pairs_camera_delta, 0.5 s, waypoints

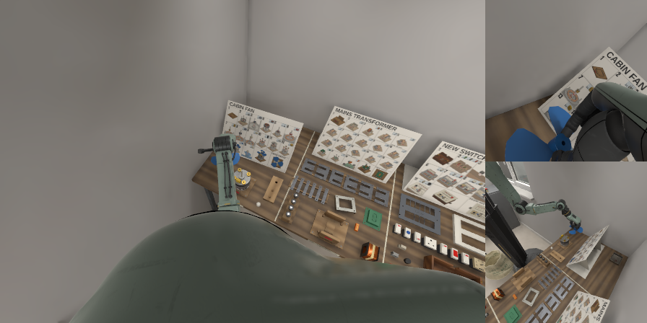R -88 -42 1014, 0 54 84, 4 -84 54, 10, tips 20 36 148, 21 77 150, 8 54 76, -14 51 67. Base. Head -17 57. Camera 1001, 0 -54 -84

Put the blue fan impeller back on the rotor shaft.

position x=+70 y=+25 z=-98 rotation rx=-0.3 ry=+2.3 rz=+3.3 grip=-10 thumb thumb_x=+3 thumb_y=+24 thumb_z=-8 index index_x=+4 index_y=-24 index_z=-9 middle middle_x=+0 middle_y=+0 middle_z=+0 ring ring_x=+0 ring_y=-1 ring_z=+0 | base forward=+0 left=+0 turn_left=+0.0
